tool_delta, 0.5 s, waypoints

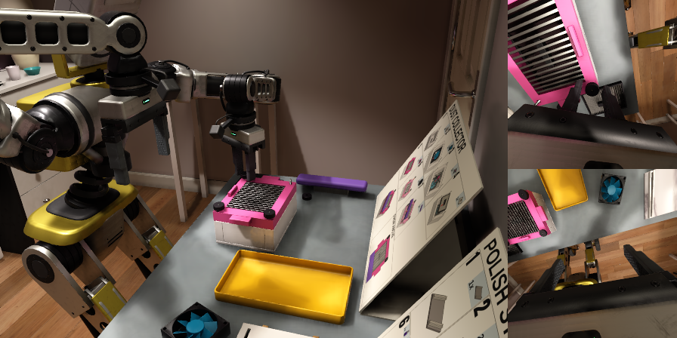R -200 287 661, 0 100 0, -37 0 -93, 110. L -46 452 944, 0 100 0, -63 0 78, 36. Base. Camera 1351, -2 43 90, 100 6 0

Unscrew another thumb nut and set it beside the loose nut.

L500500500500500500496 B500500500
